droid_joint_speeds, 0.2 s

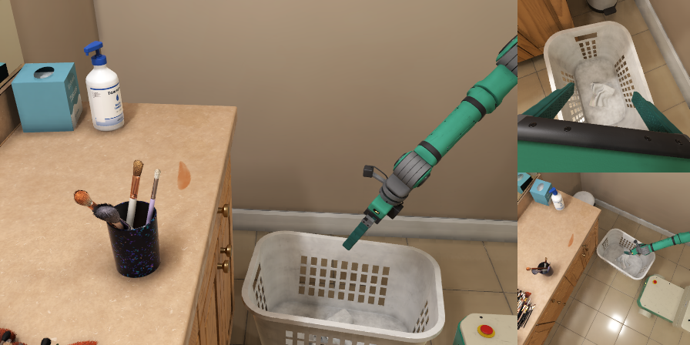R joints 94 52 -139 95 7 -51 85, 428 -223 463, 36 -22 -91, -52 -86 0, 128. Camera 628 1043 1457, 6 -84 -54, -100 -7 0

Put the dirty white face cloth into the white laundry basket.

[0.00, 0.01, 0.00, 0.02, 0.01, -0.01, 0.00, 0.00]
